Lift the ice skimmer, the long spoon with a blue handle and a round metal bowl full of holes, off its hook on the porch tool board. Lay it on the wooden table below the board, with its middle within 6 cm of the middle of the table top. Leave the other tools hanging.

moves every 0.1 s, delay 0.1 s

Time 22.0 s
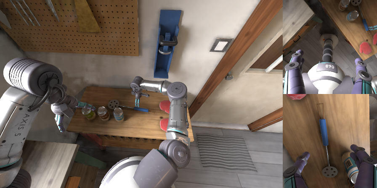C553 R497659355504600499477500403069t500459596i508540597m492540597e542602328 L454579288500600500575500566083t500550596i508451597m492451597e441564241

hold
hold
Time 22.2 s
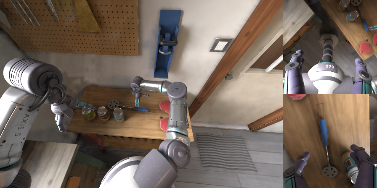C553 R497659355504600499476500403069t500459596i508540597m492540597e542602328 L454579288500600500575500566083t500550596i508451597m492451597e441564241

hold
hold
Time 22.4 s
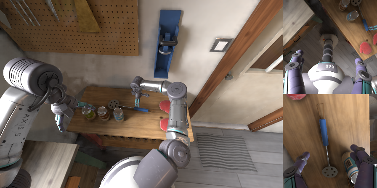C553 R497659355504600499476500403069t500459596i508540597m492540597e542602328 L454579288500600500575500566083t500550596i508451597m492451597e441564241

hold
